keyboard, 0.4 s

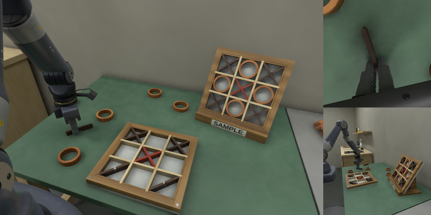R -304 492 559, 0 100 0, 53 -1 -85, 8. Base. Camera 506, 1 57 82, 100 -2 0

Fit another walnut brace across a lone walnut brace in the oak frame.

> r1 x8
